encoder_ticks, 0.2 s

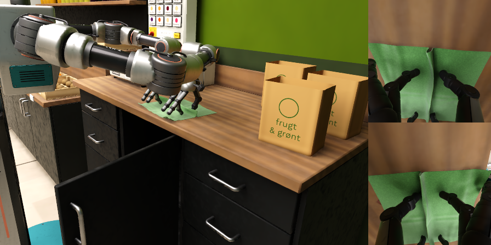R joints 72 39 -72 82 -102 94 35, 588 -217 900, -3 5 -100, -99 -10 2, 40, tips 0 -29 145, 23 103 129, 0 28 147, -23 101 131. L joints 87 6 -97 66 -87 80 64, 576 -41 900, -2 -5 -100, 100 9 -2, 40, tips 0 29 145, 23 -102 129, 0 -28 146, -23 -103 129. Torso joints 677. Base. Camera 6 -1209 1264, 47 82 -34, 87 -49 2
2870,2486,1231,2983,893,3121,2452,40,0,-29,145,23,103,129,0,28,147,-23,101,131,3043,2120,943,2795,1062,2960,2781,40,0,29,145,23,-102,129,0,-28,146,-23,-103,129,677,0,0,2048

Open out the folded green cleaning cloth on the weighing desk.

2866,2485,1230,2981,891,3117,2450,40,0,-30,145,23,103,129,0,29,147,-23,103,128,3042,2120,939,2799,1054,2952,2785,40,0,29,145,23,-102,129,0,-28,146,-23,-103,128,677,0,0,2048
